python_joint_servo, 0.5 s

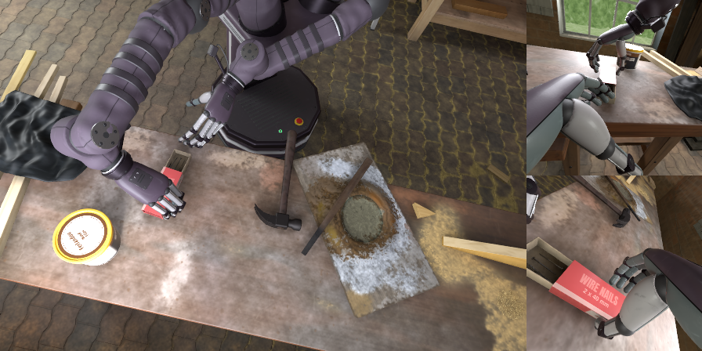R joints 54 50 6 30 20 82 -96, 494 -732 26, 4 -5 -100, 78 62 0, 60, tips 16 6 140, 21 80 140, 4 83 140, -12 80 136, -27 83 121. L joints -30 89 46 82 -150 27 144, 328 -569 37, -34 -66 -67, -83 54 -11, 114, tips 15 24 137, 21 -109 141, 4 -109 140, -13 -110 136, -28 -111 118. Torso joints 415. Camera 821 -729 757, -30 31 -90, 55 83 10
right.servo_j([0.940, 0.878, 0.099, 0.524, 0.357, 1.434, -1.677])
right.gripper.move(0.060)
right.move_thumb(0.016, 0.006, 0.140)
right.move_index(0.021, 0.080, 0.140)
right.move_middle(0.004, 0.083, 0.140)
right.move_ring(-0.012, 0.080, 0.136)
right.move_little(-0.027, 0.083, 0.121)
left.servo_j([-0.515, 1.549, 0.811, 1.440, -2.611, 0.471, 2.512])
left.gripper.move(0.114)
left.move_thumb(0.015, 0.024, 0.137)
left.move_index(0.021, -0.109, 0.141)
left.move_middle(0.004, -0.109, 0.140)
left.move_ring(-0.013, -0.110, 0.136)
left.move_little(-0.028, -0.111, 0.118)
torso.move(0.415)

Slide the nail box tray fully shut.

right.servo_j([0.941, 0.883, 0.100, 0.525, 0.357, 1.428, -1.681])
right.gripper.move(0.035)
right.move_thumb(0.015, 0.012, 0.140)
right.move_index(0.021, 0.069, 0.140)
right.move_middle(0.004, 0.072, 0.140)
right.move_ring(-0.012, 0.072, 0.136)
right.move_little(-0.027, 0.071, 0.121)
left.servo_j([-0.490, 1.596, 0.850, 1.434, -2.623, 0.495, 2.464])
